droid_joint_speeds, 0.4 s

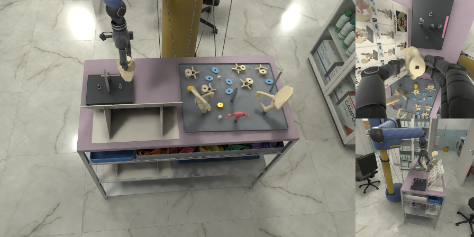R joints 101 126 -101 127 -84 -9 -52, 254 -740 1135, 14 -4 -99, -80 59 -13, 45, tips 0 -35 176, 15 32 178, -15 33 178. Torso joints 942. Base. Camera 1033 -1203 2159, -34 38 -86, 66 75 6

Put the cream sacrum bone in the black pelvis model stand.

[-0.06, 0.16, 0.04, -0.31, 0.05, -0.03, -0.50, 0.80, 0.000, 0.000, 0.000, 0.000, 0.000, 0.000, 0.000, 0.000, 0.000, -0.002, 0.000, 0.000, 0.000]
